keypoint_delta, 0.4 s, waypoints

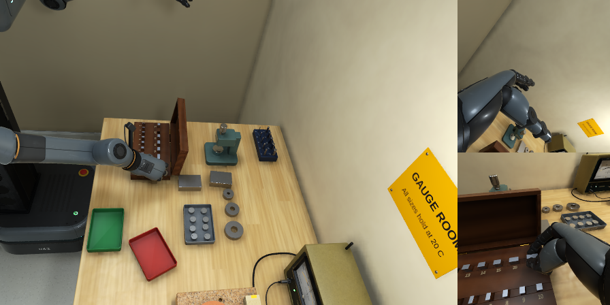R -69 871 685, 8 81 59, 95 12 -30, 0, tips 16 34 124, 24 54 125, 6 44 74, -13 40 66. L -82 437 1013, 64 10 -76, -74 -18 -65, 96, tips 17 13 122, 29 -106 124, 6 -107 125, -18 -107 121. Camera 1674, 14 73 66, 98 -19 0

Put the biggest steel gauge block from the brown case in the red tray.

R500485499501501501501501501t501509497i500493497m500500496r500500496 L500500500
